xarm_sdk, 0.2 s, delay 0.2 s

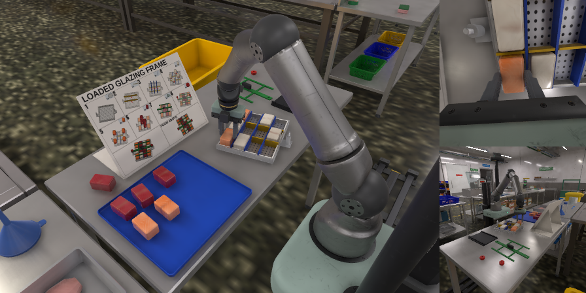R 533 -156 53, 0 0 -100, -96 -29 0, 41. Base. Camera -8 547 749, 48 -58 -65, -78 -63 -1
arm.set_servo_cartesian([532.5, -156.0, 52.7, -179.8, -0.1, -73.4])
arm.set_gripper_position(317)
base.move(0.0, 0.0, 0.0)

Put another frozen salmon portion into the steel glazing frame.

arm.set_servo_cartesian([531.7, -155.9, 48.5, -179.8, -0.1, -73.4])
arm.set_gripper_position(303)
